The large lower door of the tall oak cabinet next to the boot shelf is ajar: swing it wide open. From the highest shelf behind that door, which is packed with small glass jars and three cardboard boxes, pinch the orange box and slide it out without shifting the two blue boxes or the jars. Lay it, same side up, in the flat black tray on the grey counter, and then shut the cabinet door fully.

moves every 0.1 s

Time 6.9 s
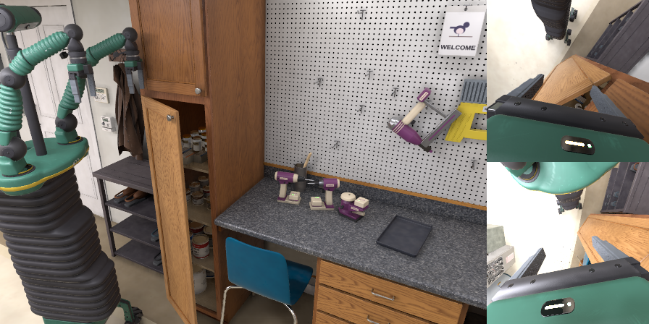C524 R328592643500600500517500599110e266565632 L364599717501600500517500599110e300572724

R502500502 L502501502
B500499502
B501495507
B501490514
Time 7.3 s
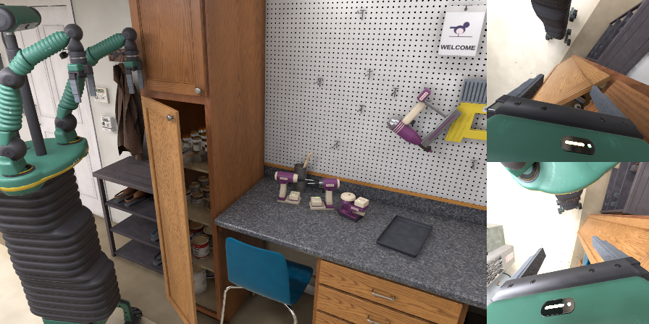C524 R328592643501600500515500599110e266565631 L363599718501600500515500599110e298571723

B501484521
B502478528
B503473534
B503468540
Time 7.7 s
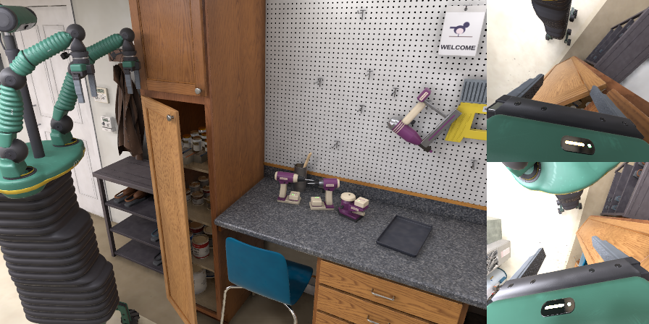C524 R331592642501600500506500600110e268565623 L359600719501600500506500600110e293571718

L500498496 B503463547
B504459553
B504455557
B504450562
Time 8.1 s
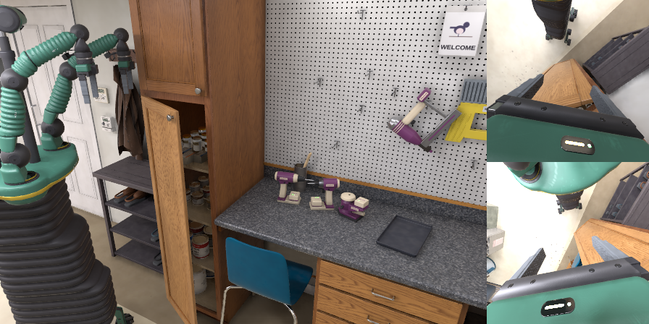C524 R336592639500600500490500599110e274565610 L351600720500600500490500599110e285571707

B505446567
R499499493 B506443570
B506441574
B507439577
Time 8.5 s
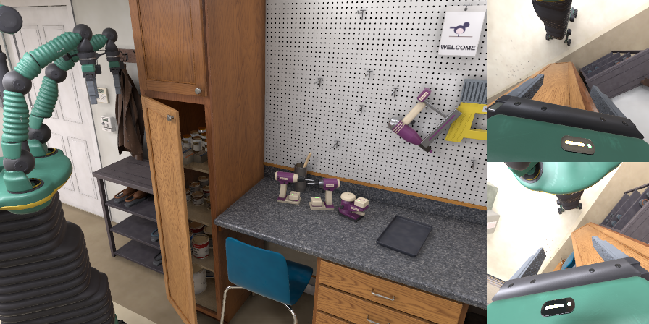C524 R342592634501600500468500595110e288564594 L338599716501600500468500595110e277570691

B508437579
B508436581
B508435582
B508434583
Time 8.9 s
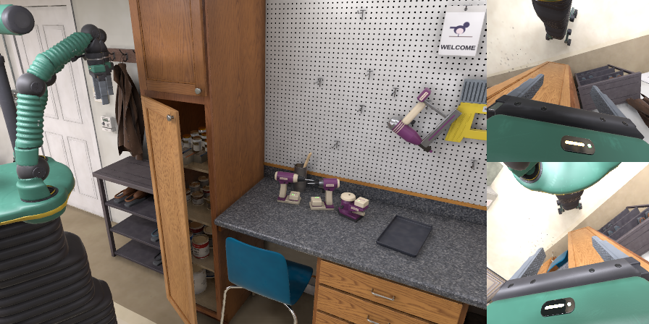C524 R349592632500600500448500585110e308565580 L328599712501600500448500586110e273570672

B508434583
B508435583
B508436582
B507437579
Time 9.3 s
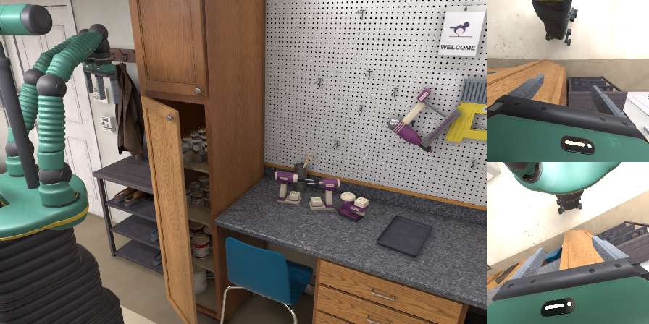C524 R358592632500600500426500567110e331565571 L315599702501600500426500567110e274570651

B507439577
B507441575
B507444571
B506447567
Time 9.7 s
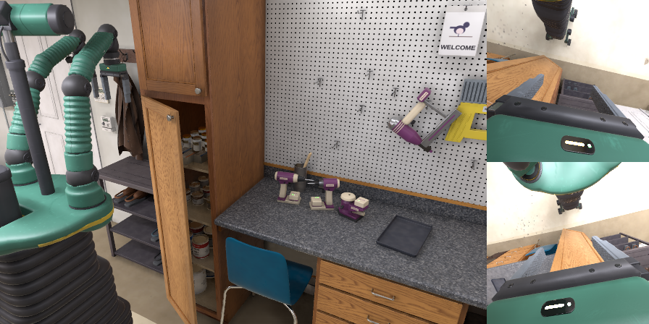C524 R366592634500600500413500549110e353565568 L309599693500600501413500549110e280570633

B505450563
B504454558
B504458552
B504463546
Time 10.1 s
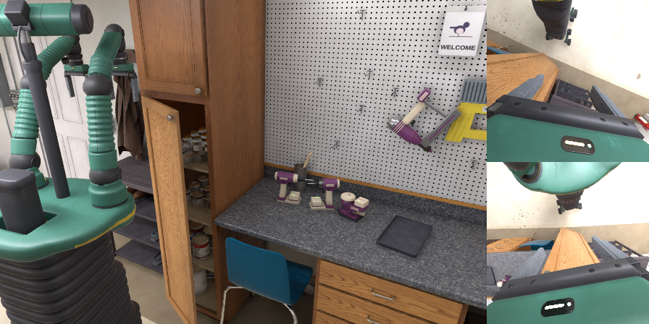C524 R372592636500600500406500533110e370565569 L305599684500600501406500534110e287570620

B503468541
B502473535
B501477528
B501483522
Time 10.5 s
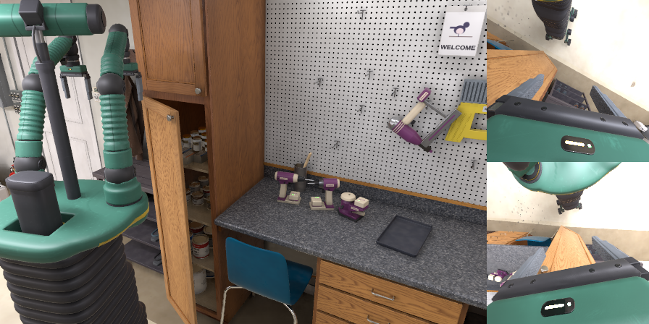C524 R375592639500600500403500524110e381565572 L304599680500600500403500524110e292570613

B501488515
B501494507
hold
hold
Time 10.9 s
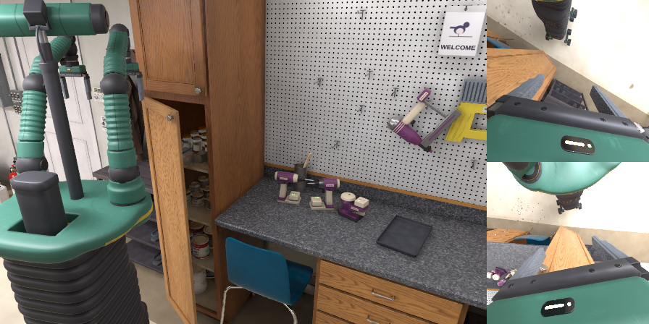C524 R375592639500600500402500522110e383565573 L303599679500600501402500522110e293570611

hold
hold
hold
hold
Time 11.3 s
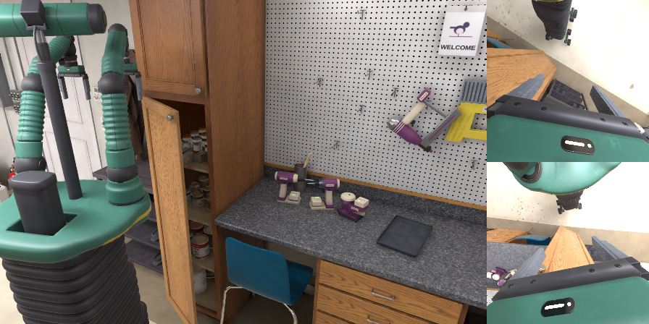C524 R374592639500600500402500522110e383565572 L302599679500600500402500522110e293570611

hold
hold
hold
hold
R503499497 L502499498
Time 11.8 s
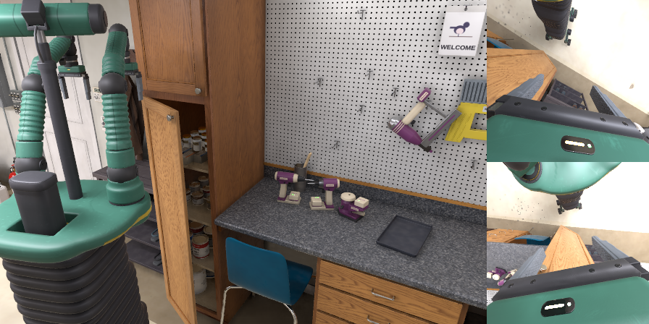C524 R374592639500600500402500522110e384565572 L302599679500600500402500522110e293570611

R508500494501500500500 L506499497501501500500
R517501491502500500500 L513500495501503499500
R525501488503500499500 L520500493502504499495
R534502485504501499500 L527499492503505499500
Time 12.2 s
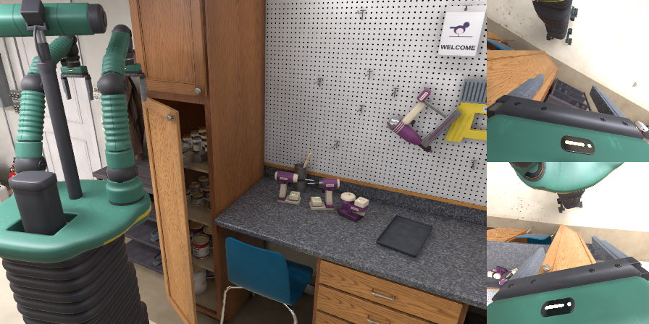C524 R380593637500600503402500522110e385564566 L307600678501600502403501525105e294569609

R540504482505501499500 L534499491503506498496
R548507480505501498500 L540499490504508497500
R553509479506501498500 L545501489504509497496
R553513481506501498500 L546501488504509497500
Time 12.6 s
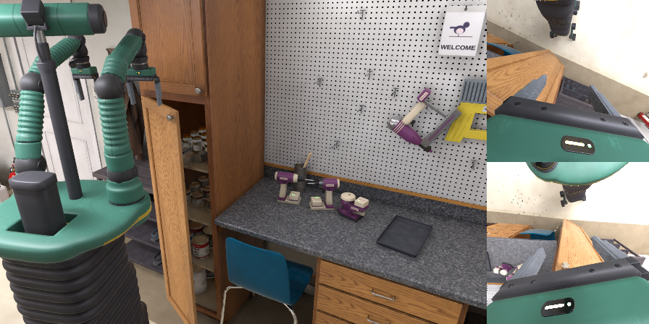C524 R399596629502599510403500523110e387563553 L323601674505600507407502536097e297568604

R551517483506501498500 L547502488504510497495
R549520486506501498500 L547501490505510497500
R547521489507501497500 L548501491504510496496
R545522493507502497500 L548501491504509496500
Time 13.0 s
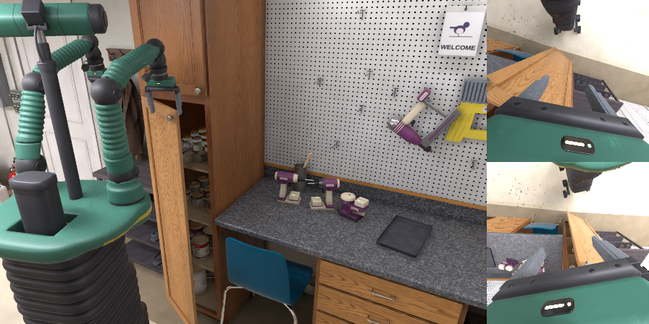C524 R420605623504598519403499524110e387564543 L343602670510599511413503549088e300567601

R541522496507502497500 L548502490504509496496
R537522500508501497500e494501496 L547501489505510496500
R534523503510501496500e489500499 L545501488505510497496
R532526505512501496500e487500501 L546501488504510497500
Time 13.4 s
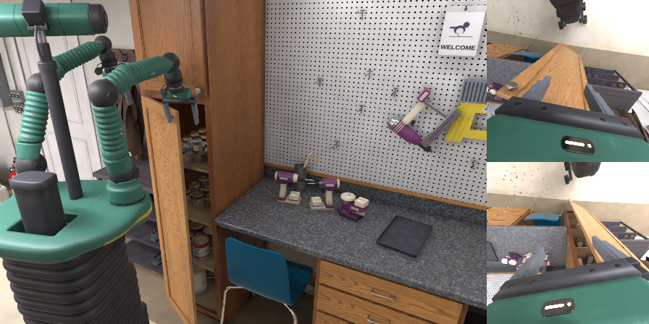C524 R437616623508595530403500526110e385565541 L363603666516598516421503561080e305568602

R531531506513501496500e490500501 L548501488504510496496
R532536508514501496500e497500502 L548501489505510496500
R533539510514500496500 L546501488504509496496
R532541513514500496500 L544500488504509496500
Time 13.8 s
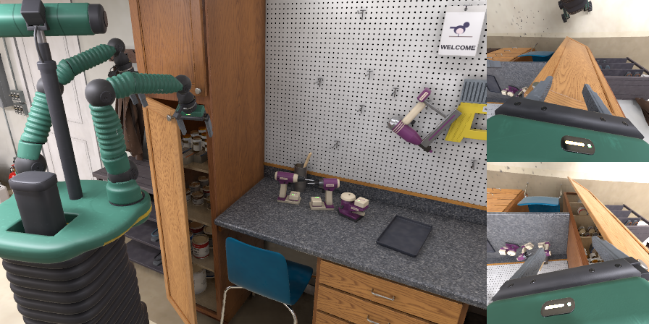C524 R451631626512587548403499526110e384564542 L384604661522596519430503571072e313571604

R530541515513501496500 L543499488504509497497
R525538516512501496500 L539499490504509497500
R519535516511501496500 L533500493504507497500
R513529513509501496500 L525500495503506497500
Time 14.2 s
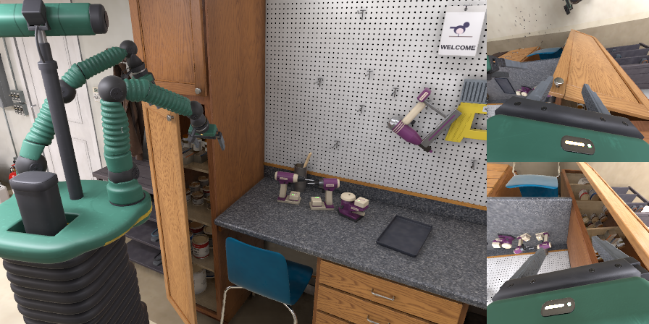C524 R462648633516577562404499526110e391563552 L401605657528594520439501579069e322576606

R507523510507501497500 L518499496502505498497
R502514507505501498500 L511499496
R500508505 L506499496501502499500
R499502502 L501499497501501499500
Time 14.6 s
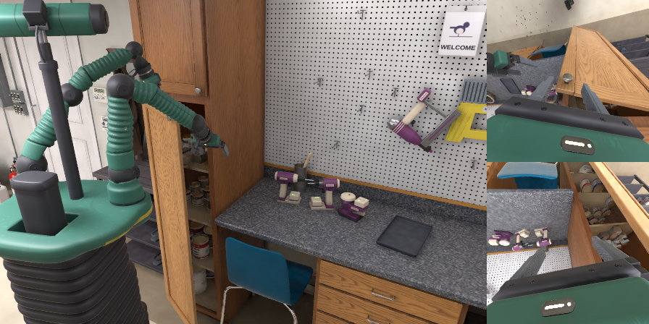C524 R465656636519572566404500527110e393563560 L408605656531593521443500582066e327579607

R498499500501500499500
L498498498
L498498498
hold
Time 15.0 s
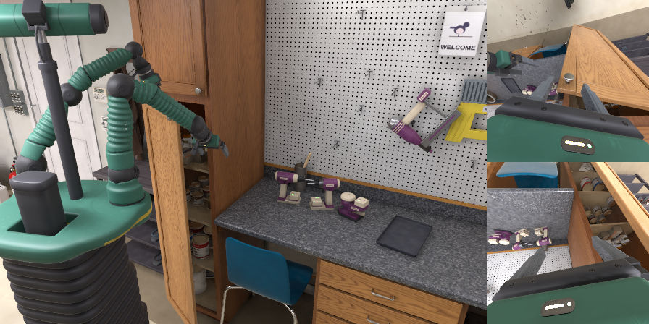C524 R465656636519572567404500527110e394563561 L408605655531593521444500583066e327579607

hold
hold
R497497499 L497498498
L496498498
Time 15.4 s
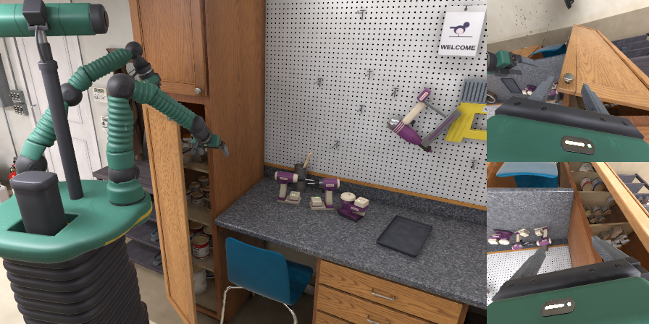C524 R465656636519572567404500527110e394563561 L408605655531593521444500583066e327579607

R497497498
L497498498
hold
hold
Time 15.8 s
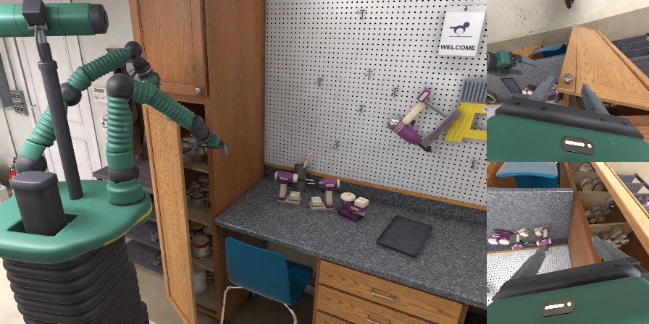C524 R465656636519572567404500527110e393563560 L407604655531593521444500583066e326578607

L500503500
L501508501500500500497
L502514502
L504519504
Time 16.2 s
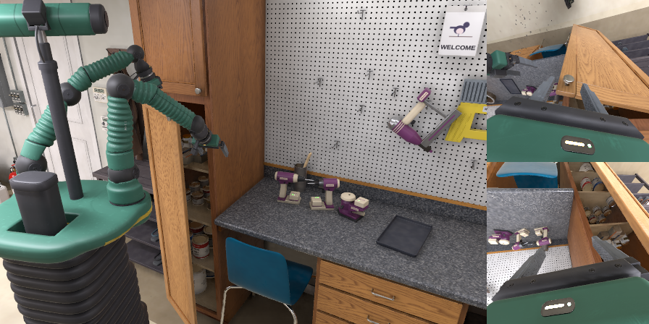C524 R465656636519572567404500527110e393563560 L409609656531593521444500583063e326578607

L505522504
L505522504500500499495
L505521504
L505519504
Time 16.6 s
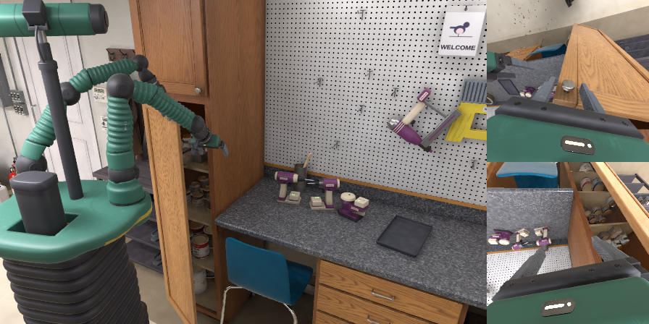C524 R465656636519572567404500527110e393563560 L412618658531593521444500583058e325578608

L504515503
L502509503
L500503501
hold
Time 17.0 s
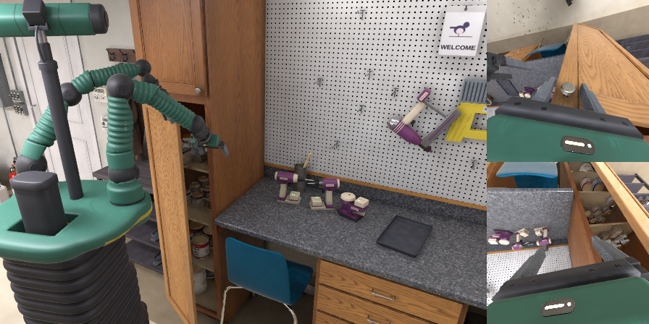C524 R465656636519572567404500527110e393563560 L414623660531593521444501583058e326579609

hold
hold
L497499499501500500460
L498499499501500500460
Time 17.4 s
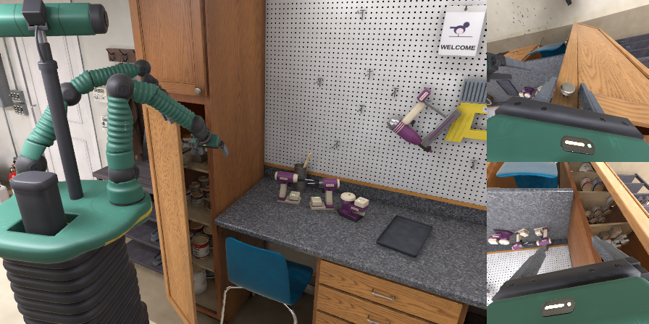C524 R465656636519572567404500527110e393563560 L413623660531592521444500583054e325578608

L498498499500500500460
L498498499500500500461
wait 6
L499498497
hold
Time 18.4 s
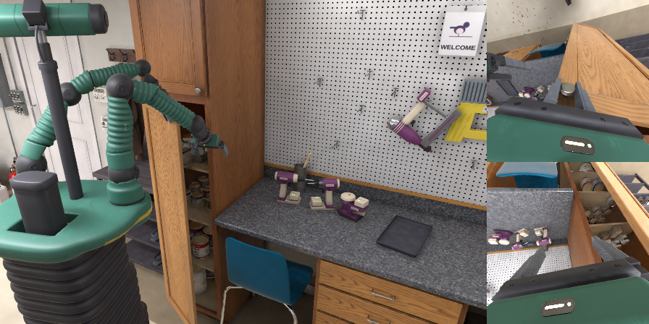C524 R465656636519572567404500527110e393563560 L413623660531593521444500583031e325579608

hold
L498498497
L497498496500501500500
L495498495500502500500
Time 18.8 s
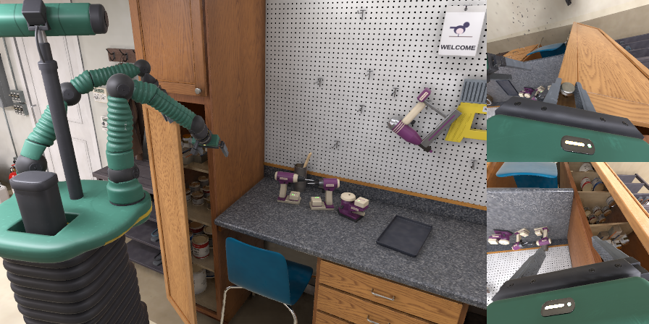C524 R465656636519572567404500527110e393563560 L413623660531593521444500583031e325578608

L493498494500502500500
L491498492500503500500
L488498491500504500500
L485498490500505500500
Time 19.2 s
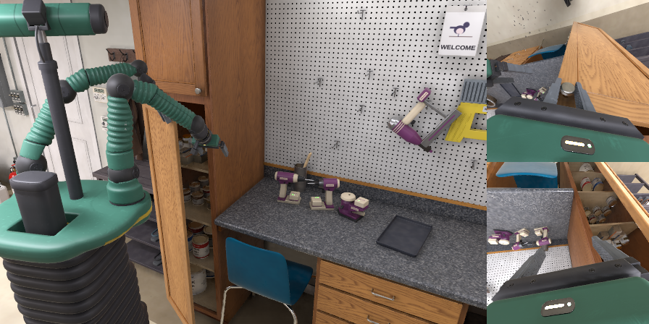C524 R465656636519572567404500527110e393563560 L410623658532592520447500585031e321575606

L483498488500505500500
L480498487500506500500
L477498487500507500500
L474498486500507501500
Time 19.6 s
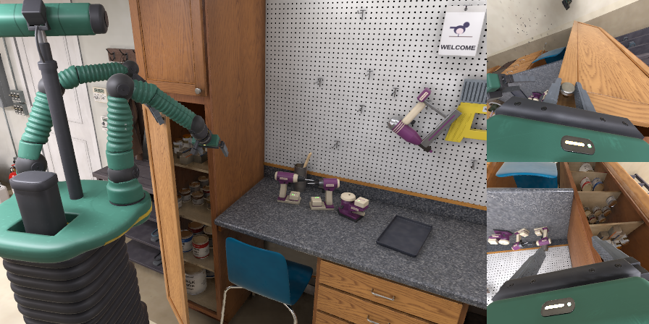C524 R465656636519572567404500527110e393563560 L402623654535592517455500589031e312570602

L471498486500507501500
L470498486500508501500
L469498487500508501500
L468498488500507501500
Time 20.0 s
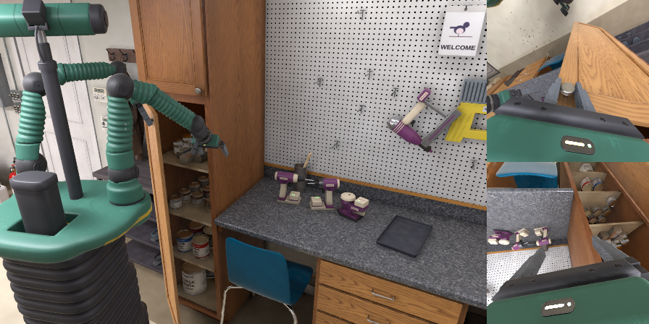C524 R465656636519572567404500527110e394563560 L391623649537592512467501595032e303566594

L467498489501507501500
L467498490501507501500
L467498491501507501500
L466498492501507501500
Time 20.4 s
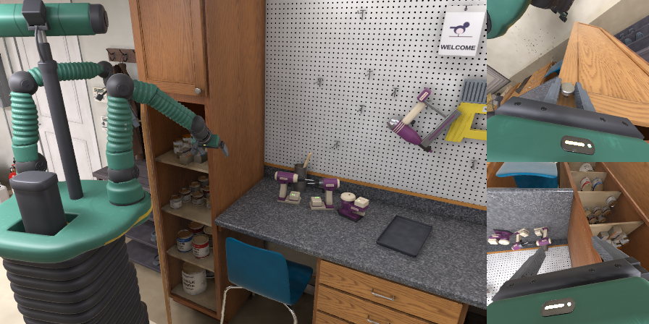C524 R465656636519572567404500527110e394563561 L378623646538592507480501598031e296564585

L466498493500507501500
L466498494500507501500
L467499496501507501500
L467499497501507500500
